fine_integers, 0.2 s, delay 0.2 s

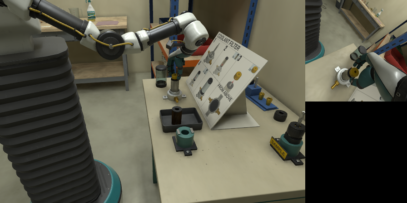R 562 -227 119, 0 0 -100, -4 100 0, 36, tips 15 21 125, 23 73 125, 6 72 126, -10 41 66, -21 39 60. Base. Camera 109 -951 491, 36 78 -52, 90 -43 -2
56186,-22719,11891,-551,31377,-10,3648,1495,2109,12464,2347,7283,12523,608,7231,12554,-978,4060,6634,-2143,3882,5978,0,0,0

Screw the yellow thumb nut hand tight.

56210,-22765,11868,8500,30241,-30,1137,1626,3534,12126,2283,6501,12366,618,6343,12328,-978,4060,6334,-2143,3982,5778,3,0,-1
